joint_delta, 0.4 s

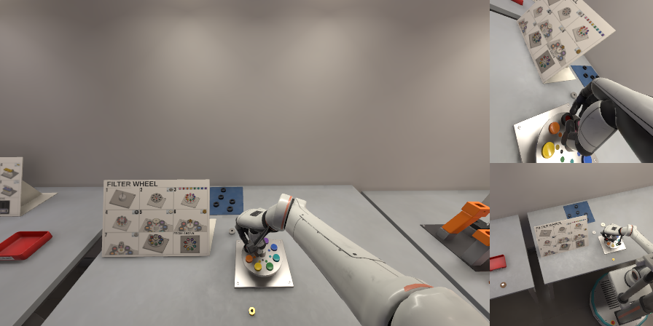R joints -7 -25 139 19 42 -59, 430 128 67, 0 0 -100, 81 58 0, 5, tips 24 46 154, 26 83 157, 9 62 105, -14 57 94, -30 55 84. Torso joints 384. Base. Camera 31 154 629, 88 -2 -47, -3 -100 0

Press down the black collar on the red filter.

R499505507509486497495t500506500i501492500m500500500r500500500l500500500 B500500500
